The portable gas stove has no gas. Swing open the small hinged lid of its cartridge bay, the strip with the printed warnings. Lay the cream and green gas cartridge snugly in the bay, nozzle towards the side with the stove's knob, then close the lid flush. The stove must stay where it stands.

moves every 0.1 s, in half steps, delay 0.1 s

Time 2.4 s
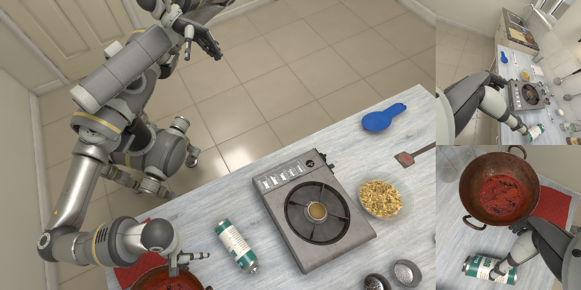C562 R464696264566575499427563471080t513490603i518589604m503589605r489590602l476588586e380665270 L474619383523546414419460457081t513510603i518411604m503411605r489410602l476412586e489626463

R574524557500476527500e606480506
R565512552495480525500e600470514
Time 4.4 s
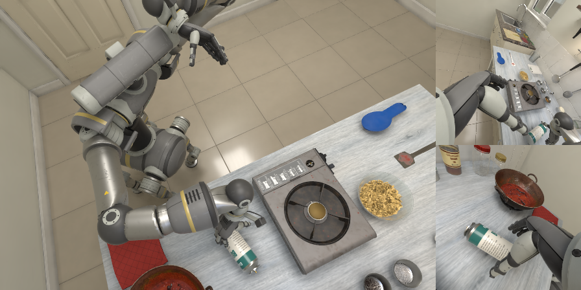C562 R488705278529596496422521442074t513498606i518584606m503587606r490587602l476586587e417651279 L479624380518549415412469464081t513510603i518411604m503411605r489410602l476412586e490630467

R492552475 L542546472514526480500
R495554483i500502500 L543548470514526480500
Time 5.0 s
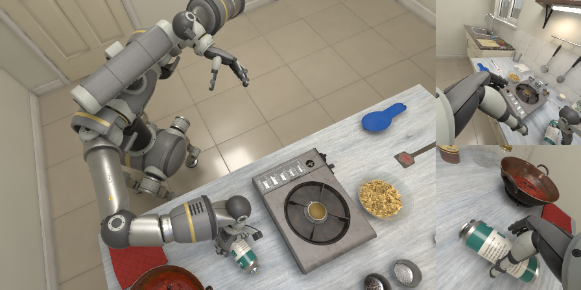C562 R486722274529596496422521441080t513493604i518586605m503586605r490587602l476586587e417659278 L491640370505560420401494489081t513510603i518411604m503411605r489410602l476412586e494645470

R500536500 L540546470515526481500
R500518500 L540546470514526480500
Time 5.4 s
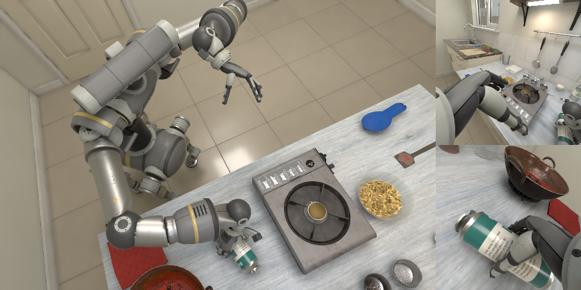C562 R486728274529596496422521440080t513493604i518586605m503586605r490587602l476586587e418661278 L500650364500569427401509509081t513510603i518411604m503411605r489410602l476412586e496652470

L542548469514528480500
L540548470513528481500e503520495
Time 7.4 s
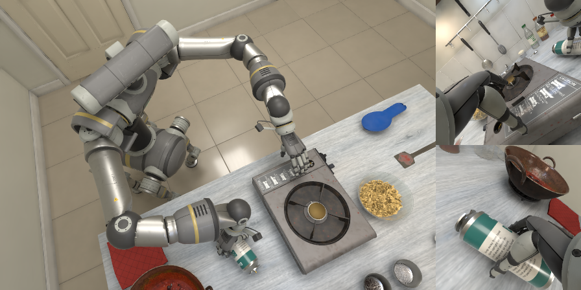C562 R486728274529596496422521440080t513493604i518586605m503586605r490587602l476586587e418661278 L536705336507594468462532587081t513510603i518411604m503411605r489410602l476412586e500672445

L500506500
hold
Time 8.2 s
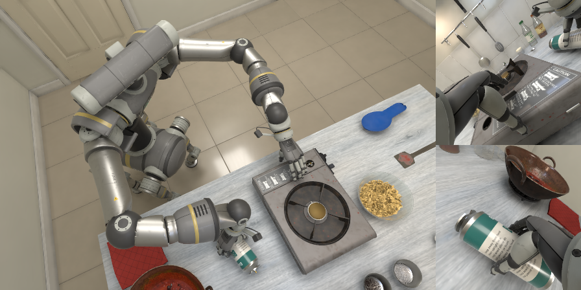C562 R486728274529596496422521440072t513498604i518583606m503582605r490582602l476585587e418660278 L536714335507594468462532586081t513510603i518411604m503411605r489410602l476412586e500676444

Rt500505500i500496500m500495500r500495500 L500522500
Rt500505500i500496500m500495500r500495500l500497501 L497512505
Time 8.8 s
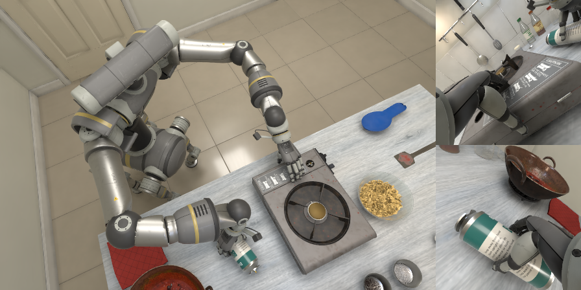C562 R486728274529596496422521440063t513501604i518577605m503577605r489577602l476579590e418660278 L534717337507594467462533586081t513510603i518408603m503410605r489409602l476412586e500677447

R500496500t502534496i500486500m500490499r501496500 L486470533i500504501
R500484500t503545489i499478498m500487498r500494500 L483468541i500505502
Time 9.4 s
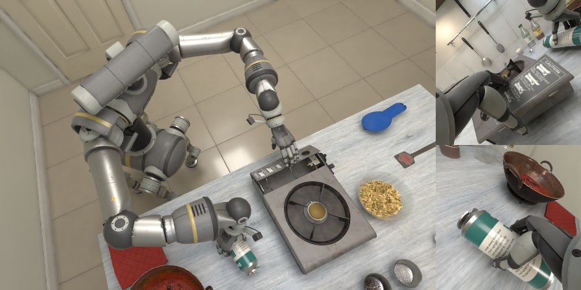C562 R486720274529596496422521440059t515505605i517577605m503577605r489576602l476575591e417656278 L529708350508594467462533586081t513510603i518411604m503409605r489410602l476412586e498673463

R499416498 L472508562m500503501
R500432500 L475520559
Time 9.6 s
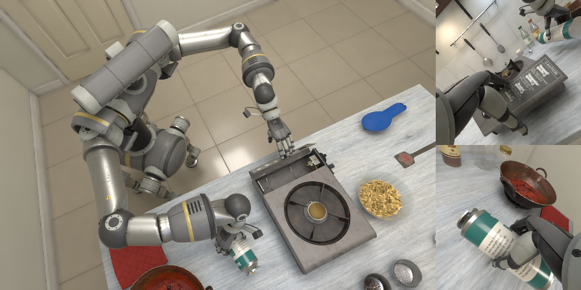C562 R486711274529596496422521440059t515505605i517577605m503577605r489576602l476575591e415652278 L526707357508594467462534586081t513510603i518412605m503409605r489410603l476412586e497673470

R500452500 L477524552m500503501
R503474500 L482508540i499500500r500500499
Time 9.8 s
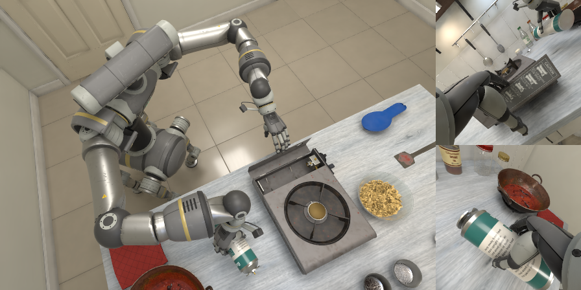C562 R486704274529596496422521440059t515505605i517577605m503577605r489576602l476575591e415650278 L523709363507594467462533586081t513510603i518413605m503411605r489411603l476412586e494674476

Rt499542488l501497501 L487478527i500498499m500499500
L492454518r500499500e495468518
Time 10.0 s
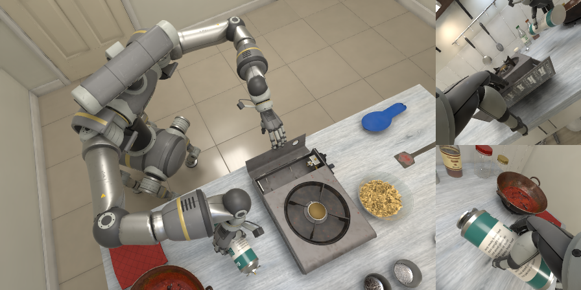C562 R487702274529596496422521441059t515505605i517577605m503577605r489576602l476575591e415650278 L521709367507594467462533586081t513511603i518413605m503412606r489411602l476412586e493673479

L495446512r500499500
Rt498542489 L497462505i500497499
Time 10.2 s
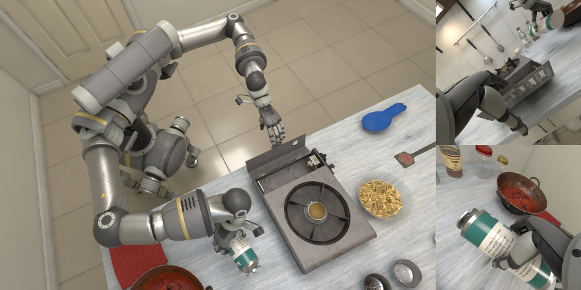C562 R486702274529596496422521440059t514505605i518577605m503577605r489576602l477575592e415650278 L521704368507594467462533586081t513511603i518414605m503411606r489410602l476412586e493669480

hold
hold
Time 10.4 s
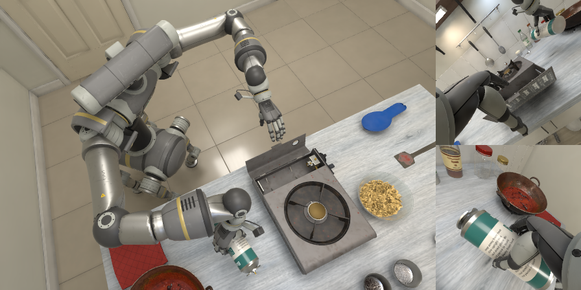C562 R486702274529596496422521440059t514505605i518577605m503577605r489576602l477575591e415650278 L520701369507594468462533586081t513511603i518414605m503411606r489410602l476412586e493668480

hold
R506488510497494500500 L522494513500496500500
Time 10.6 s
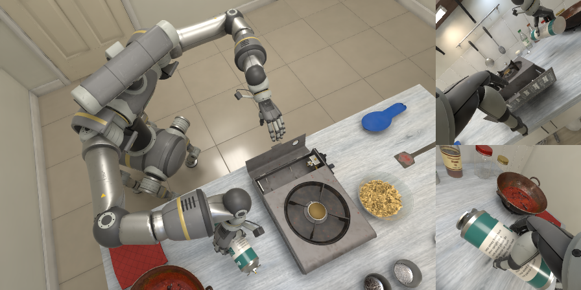C562 R487702274529596496422521440059t513505605i518577605m503577605r489576602l477575591e415650278 L520701369507594468462532586081t513511603i518412605m503411606r489410602l476412586e493668480

R517480525494486502500 L545488524500490500500
R527474540491476502500e524478516 L564482537500486500500
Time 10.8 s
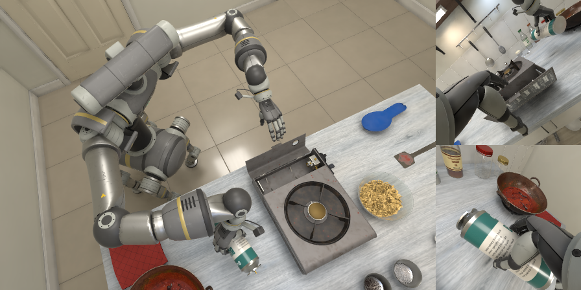C562 R488701275529596496424520438059t513505605i518577605m503577605r489576602l477575591e417649279 L524700370508594468460532586081t513511603i518412605m503411606r489410602l476412586e492668481

R534472548490470504500e528476520 L575480543500484500500
R536476551490468504500e533480522 L581478546500482500500
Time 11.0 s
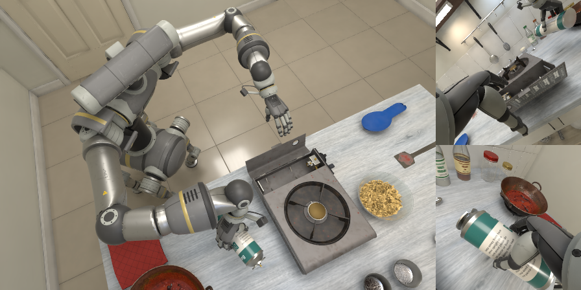C562 R491698280528596495430517430059t513505605i518577605m503577605r489576602l477575591e420646281 L531698375509594468455532583081t513511603i518412605m503411606r489410602l476412586e492667483

R537482555490466504500e534484524 L582476548500482500500
R537494555488466505500e535488525 L582480548500480500500
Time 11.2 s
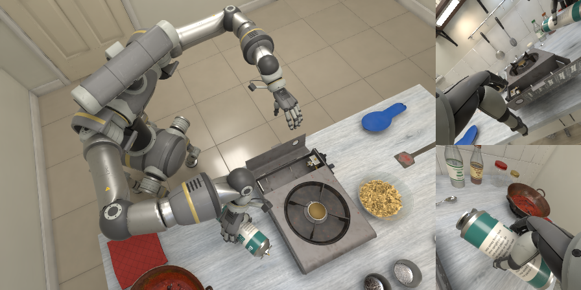C562 R495696285527596495439513422059t513505605i518577605m503577605r489576602l477575591e423645284 L540695379511594469450532580081t513511603i518412605m503411606r489410602l476412586e491666484

R540496555487466503500 L583476547500480500500
R539498556487466503500 L582476548500482500500
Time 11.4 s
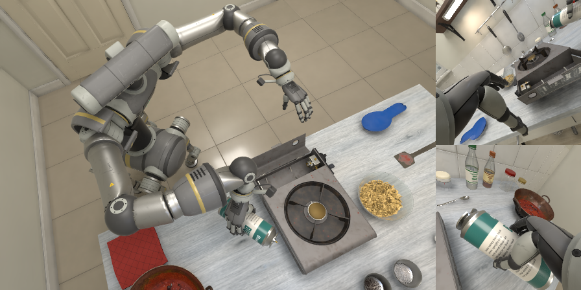C562 R499696291526596494450508414059t513505605i518577605m503577605r489576602l477575591e427644287 L549693385513594470444532576081t513511603i518412605m503411606r489410602l476412586e491665483

R537498555489464502500 L579478545500482500500
R537500555490464504500 L570482540500484500500
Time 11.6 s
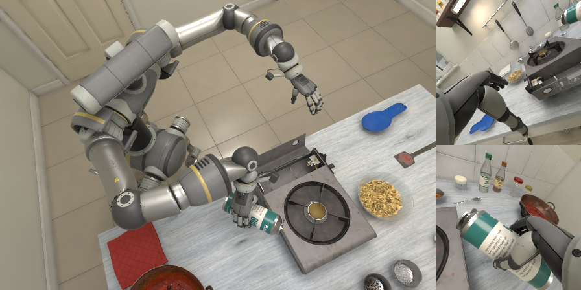C562 R503696297526596493461503408059t513505605i518577605m503577605r489576602l477575591e431643289 L558691390515594471439532572081t513511603i518412605m503411606r489410602l476412586e492664483

R539498554488466505500 L557482532500486497500
R540498555487466503500 L542488524500490497500
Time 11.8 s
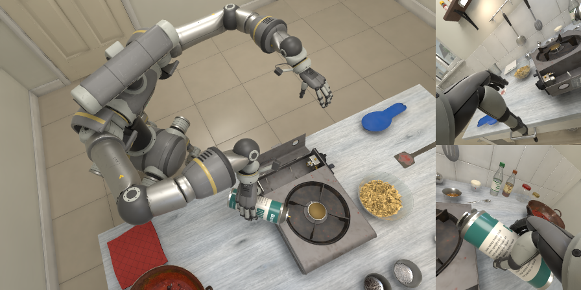C562 R507696303526596492474499404059t513505605i518577605m503577605r489576602l477575591e435642293 L565689394517594471435532569081t513511603i518412605m503411606r489410602l476412586e492664481

R539498556489466502500 L527494516500494500500e503490495
R537498555490466504500 L512498508500496500500
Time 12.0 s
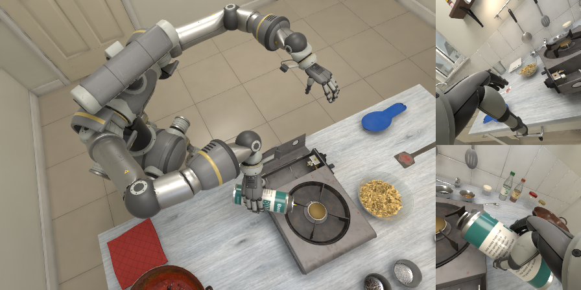C562 R512696309525596491486494401059t513505605i518577605m503577605r489576602l477575591e438642296 L569688396518594472433533567081t513511603i518412605m503411606r489410602l476412586e493663481

R537496555490466504500l501498501
R537496555487466503500e526486536
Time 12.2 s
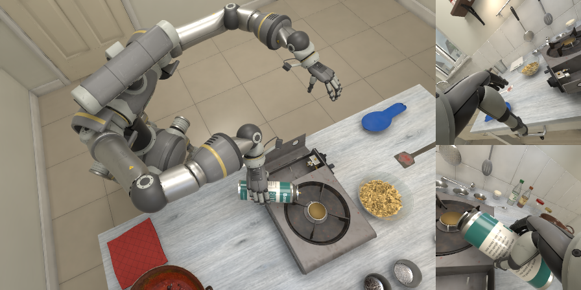C562 R516696314525596490499490400059t513505605i518577605m503577605r489576602l477575591e441642299 L570687396518594472432533566081t513511603i518412605m503411606r489410602l476412586e493662481

R537498555487466503500
R539496554489466502500t499542489l501498501
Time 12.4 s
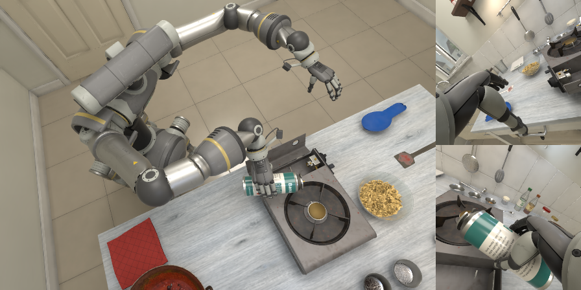C562 R520696320525596489512485402059t513505605i518577605m503577605r489577602l477576591e444640303 L570687396519594472432533566081t513511603i518412605m503411606r489410602l476412586e493662481

R539500554490466504500 L500500500
R537506555490466504500
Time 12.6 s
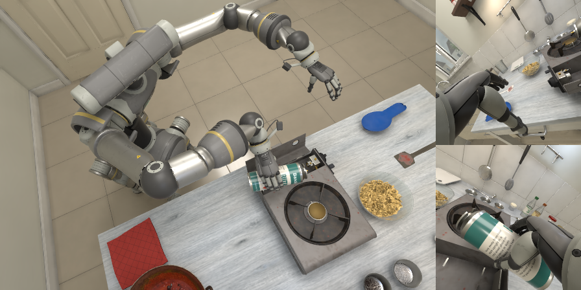C562 R524696326525596488524482405059t513505605i518577605m503577605r489577602l477576591e447640307 L570687397518594472432533566081t513511603i518412605m503411606r489410602l476412586e493662481

R535514552489468502500
R523534536491476502500
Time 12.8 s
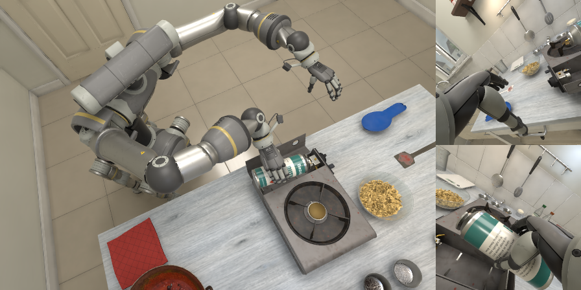C562 R528697332525596487536478409059t512505605i518577605m503577605r489577602l477576591e450641310 L570687397518594472432533566081t513511603i518412605m503411606r489410602l476412586e493662481

R513552518496488501500
R505550506
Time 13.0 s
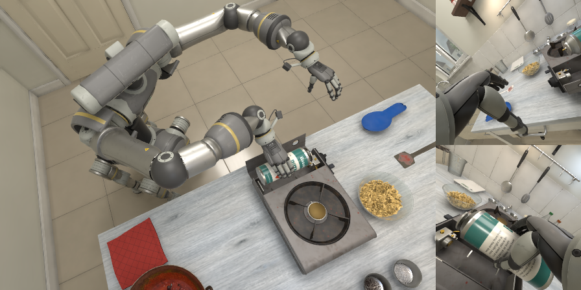C562 R531701335525596486543476413059t512505605i518576605m503577605r489576602l477576591e452644312 L570687397519594472432533566081t513511603i518412605m503411606r489410602l476412586e493662481

R501534502500498500500
R498514501t500542489l499499501
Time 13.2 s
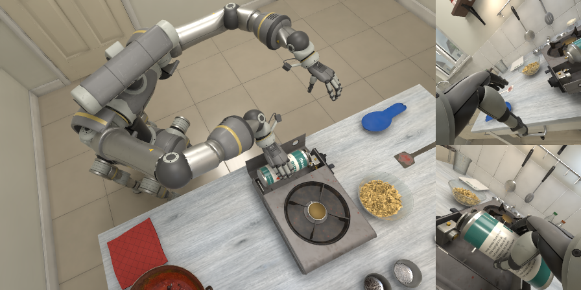C562 R531707335526596486544476413059t512505605i518576605m503577605r489576602l477576591e452646312 L570688396518594472432533566081t513511603i518412605m503411606r489410602l476412586e493662481

hold
hold
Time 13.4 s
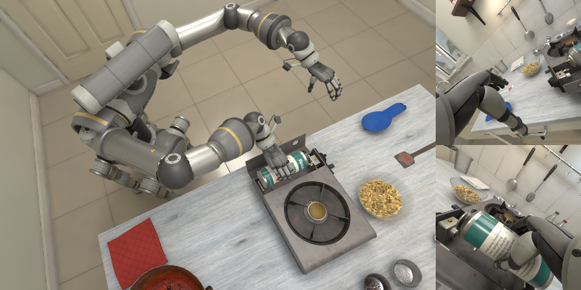C562 R531708335526596487545476414059t512505605i518576605m503577605r489577602l477577591e452646312 L570687397519594472432533566081t513511603i518412605m503411606r489410602l476412586e493662481

Rt501542489l500497501
R500500500
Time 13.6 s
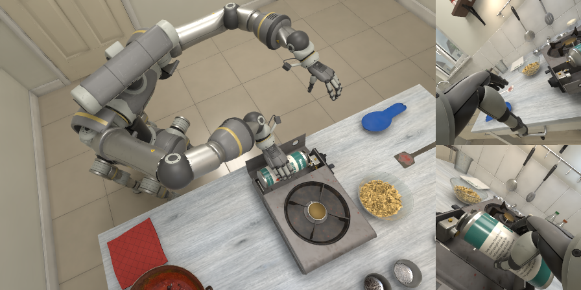C562 R531708336526596487545476414059t512505605i518576605m503577605r489577602l477577591e452647312 L570687397519594472432533566081t513511603i518412605m503411606r489410602l476412586e493662481

R501506502500504500500
R503514503500506500500
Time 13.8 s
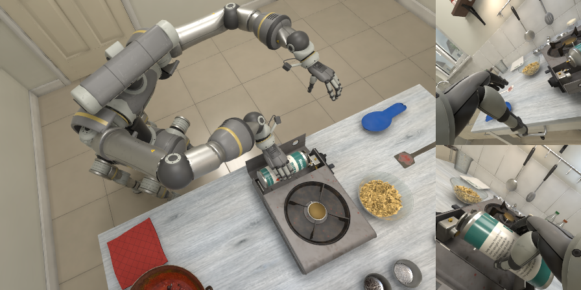C562 R531708335526596487544476414059t512505605i518576605m503577605r489577602l477576591e453647312 L570687397519594472432533566081t513511603i518412605m503411606r489410602l476412586e493662481

R503526503
R500534500
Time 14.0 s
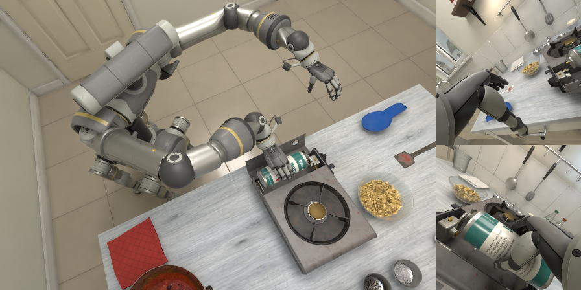C562 R532710336525596486542476413059t512505605i518576605m503577605r489577602l477576591e454649313 L570687397518594472432533566081t513511603i518412605m503411606r489410602l476412586e493662481

R499536498
R499532498
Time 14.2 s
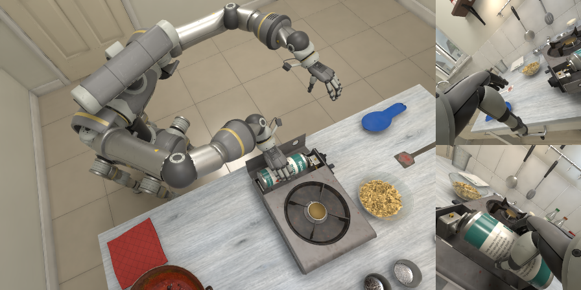C562 R532715336525596486542476413059t512505605i518576605m503577605r489577602l477576591e454651313 L570687396518594472432533566081t513511603i518412605m503411606r489410602l476412586e493662481

R497526500t503542489m501486499l499498501
R497518500
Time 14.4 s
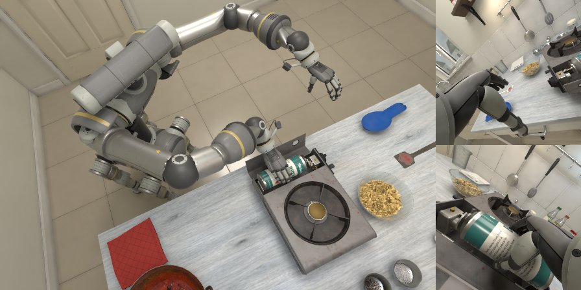C562 R532718336525596486542476413059t512505605i518576605m503577605r489577602l477576591e455653314 L570687397518594472432533566081t513511603i518412605m503411606r489410602l476412586e493662481

R497512500
R498506501
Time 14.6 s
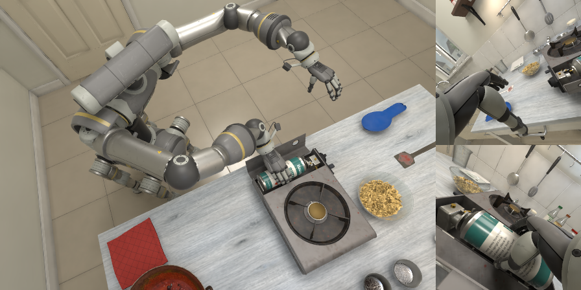C562 R531720336525596486542476413059t513505605i518577605m504577605r489576602l476576591e455654314 L570687397519594472432533566081t513511603i518412605m503411606r489410602l476412586e493662481

hold
hold
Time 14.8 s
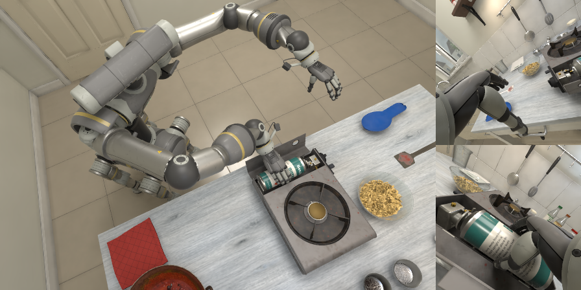C562 R531720336525596486542476413059t513505605i518576605m504577606r490576602l476576591e455654314 L570687397519594472432533566081t513511603i518412605m503411606r489410602l476412586e493662481

hold
hold
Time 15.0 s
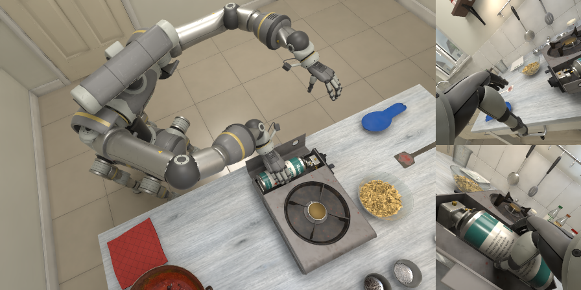C562 R531720336525596485542476413059t513505605i518576605m504577606r490576602l476576591e455654314 L570687397518594472432533566081t513511603i518412605m503411606r489410602l476412586e493662481

R500502500t500523497i500488500m500493499r500497500l500499500
Rt499500500i500499500m500499500r500500501l499500500
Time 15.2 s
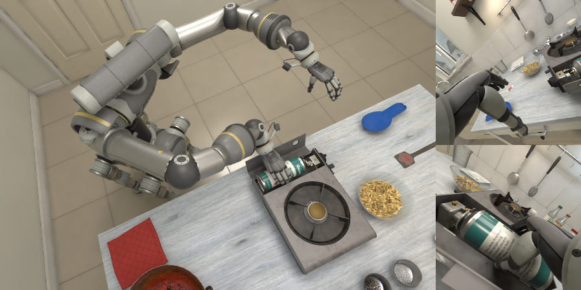C562 R531720336525596485542476413059t513505605i518576605m504577606r490576602l476576591e455654314 L570687397518594472432533566081t513511603i518412605m503411606r489410602l476412586e493662481

R498502501t500499500i500501500m500501500r500501500l500501500
R498500504r500501500
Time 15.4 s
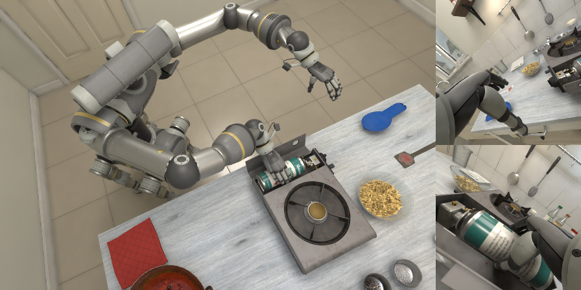C562 R531720336525596485542475413062t513503604i518577605m504577606r490577603l477576591e455654314 L570687397519594472432533566081t513511603i518412605m503411606r489410602l476412586e493662481

R498492504t500501500i500501500m500502500r500501500l500502499
R498480504t500499500r500501500
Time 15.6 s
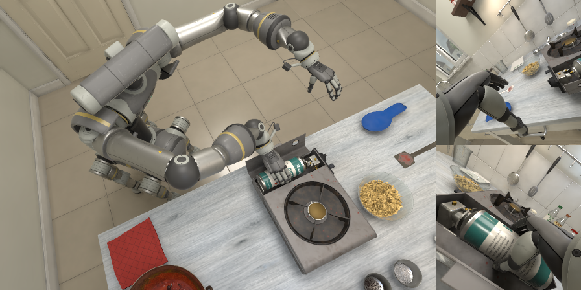C562 R531721336525596485542476413063t513503604i518579605m504578606r490579602l477578591e455654314 L570687397518594472432533566081t513511603i518412605m503411606r489410602l476412586e493662481

R498462504t500495499i500504500m500504500r500505500l499504498
R497448505t500493499i500505500m500507499r500507500l500505498
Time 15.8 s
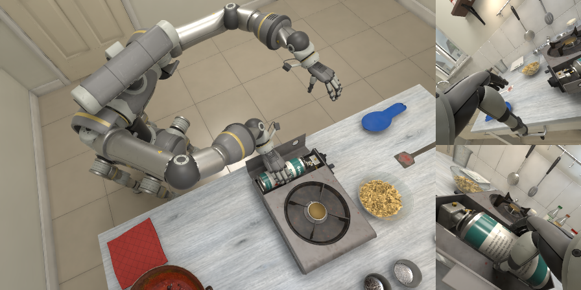C562 R531718337525596486542476413064t513502604i518579605m504579606r490579602l477578590e455652314 L570687396518594472432533566081t513511603i518412605m503411606r489410602l476412586e493662481

R498432507t500494500i500505500m500505500r500505500
R498422513497500500500t500498500r500501500l500501500
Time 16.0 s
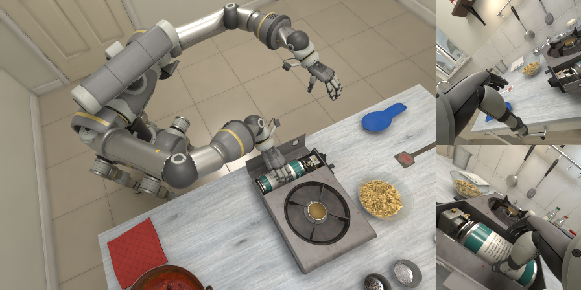C562 R530712337525596486542476413073t513498604i518584605m504584605r489584602l476582589e454648313 L570687397519594472432533566081t513511603i518412605m503411606r489410602l476412586e493662481

R498428531494502500500i500499500m499498500r500498500
R498446552492504499500t500502500r500497500
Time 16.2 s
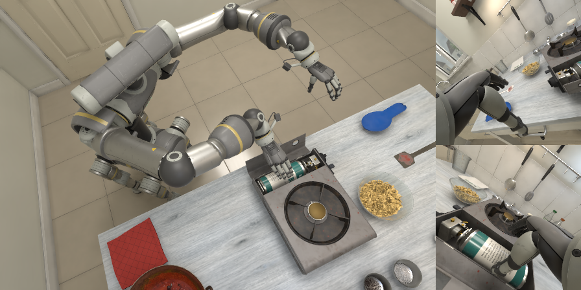C562 R530703339525595485542475413076t513496604i518585605m504585606r489585602l476582589e454644315 L570687397519594472432533566081t513511603i518412605m503411606r489410602l476412586e493662481

R502474562489504499500i500497500m500497500r500497500
R502494557487504498500i500498500m500497500
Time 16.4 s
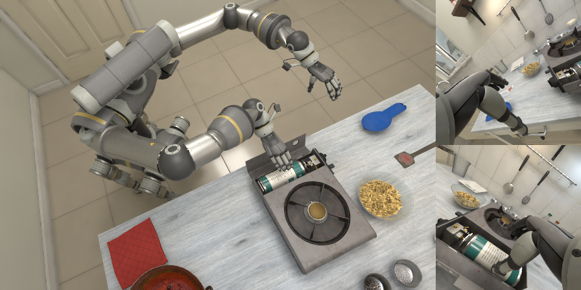C562 R530698345525595481541472413073t513497604i518583605m503583605r490583602l476582589e456642321 L570687397519594472432533566081t513511603i518412605m503411606r489410602l476412586e493662481

R502512536i500498500m500498500
R502516514
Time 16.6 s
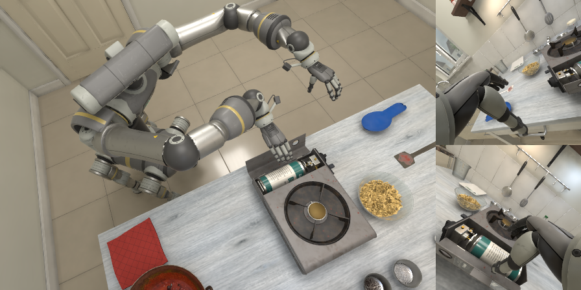C562 R530698351526594477539468414071t513498604i518582605m503581605r490581602l476582589e458643325 L570687396518594472432533566081t513511603i518412605m503411606r489410602l476412586e493662481

R501512502
R500504500
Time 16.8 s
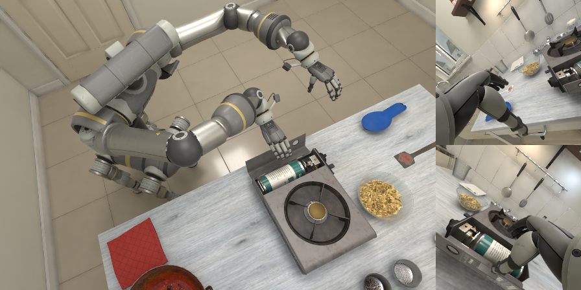C562 R531700351526594477539468414070t513498604i518581605m503581605r490581602l476582589e458644326 L570687397518594472432533566081t513511603i518412605m503411606r489410602l476412586e493662481

hold
hold
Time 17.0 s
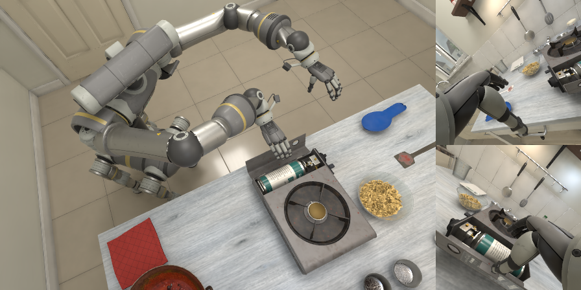C562 R531700351526594477539468414070t513498604i518581605m503581605r490581602l476582589e458644326 L570687397519594472432533566081t513511603i518412605m503411606r489410602l476412586e493662481

R501518504t500499501i500501500m500501500r500501500
R502536509t500496500i500504500m500504500r500504500l500503498
